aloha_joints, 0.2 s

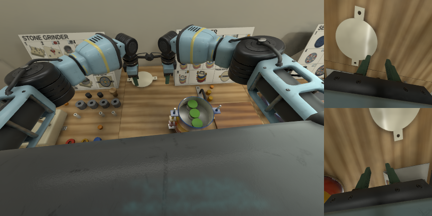R joints 107 9 -103 54 95 -76 -44, 614 -81 82, 0 0 -100, 100 -2 0, 42. L joints 101 10 -89 53 82 -83 -47, 618 95 81, 0 0 -100, -100 1 0, 43. Torso joints 452. Base. Head -6 60. Camera 153 -6 550, 49 -5 -87, -10 -99 0
[1.758, 0.179, -1.556, 0.928, 1.437, -1.452, -0.825, 0.39, 1.868, 0.150, -1.801, 0.941, 1.655, -1.332, -0.766, 0.38, 0.452, 0.000, 0.000, 0.000, -0.101, 1.051]

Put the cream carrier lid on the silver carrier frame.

[1.758, 0.178, -1.555, 0.925, 1.437, -1.451, -0.827, 0.39, 1.868, 0.148, -1.801, 0.937, 1.655, -1.332, -0.768, 0.38, 0.452, 0.006, 0.004, 0.000, -0.099, 1.050]
